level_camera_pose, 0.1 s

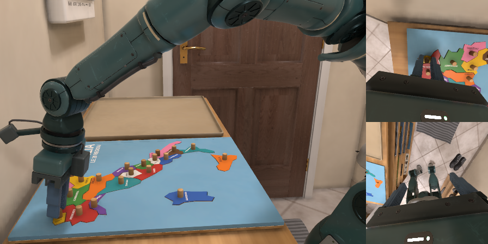R 408 44 1091, 0 100 0, 81 0 59, 110. L -227 336 523, -19 98 1, 6 0 100, 18. Base. Camera 375, 0 32 95, 100 0 0
R602511523500600500581500559110 L443584381481598501506500600018 B500500500

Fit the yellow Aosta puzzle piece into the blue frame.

L443581381481598501506500600022
